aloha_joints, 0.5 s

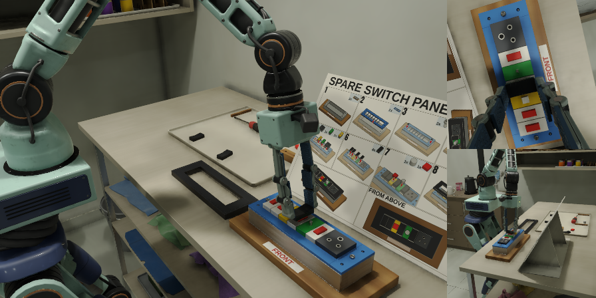R joints 14 37 -37 103 20 39 31, 395 -391 110, 0 -21 -98, -100 1 0, 45. Torso joints 379. Base. Camera -73 -866 545, 49 76 -44, 82 -56 -6
[0.249, 0.647, -0.651, 1.789, 0.357, 0.687, 0.550, 0.32, 0.379, 0.000, 0.000, 0.000]

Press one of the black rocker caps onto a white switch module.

[0.263, 0.669, -0.634, 1.792, 0.371, 0.662, 0.541, 0.27, 0.379, 0.000, 0.000, 0.000]
